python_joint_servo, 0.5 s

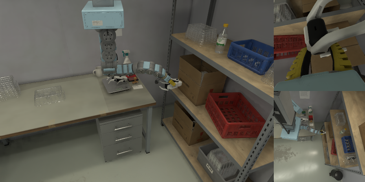R joints 84 -1 -27 33 -27 -26 -46, 256 -519 185, 25 -66 -71, 94 35 0, 52. Torso joints 359. Base. Camera -1107 -58 1043, 82 -9 -56, -11 -99 0
arm.servo_j([1.466, -0.015, -0.476, 0.567, -0.471, -0.454, -0.794])
arm.gripper.move(0.052)
torso.move(0.359)
base.move(0.000, 0.000, 0.000)

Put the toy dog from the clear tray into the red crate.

arm.servo_j([1.456, -0.015, -0.475, 0.567, -0.487, -0.452, -0.783])
arm.gripper.move(0.042)
base.move(0.020, -0.087, -0.292)
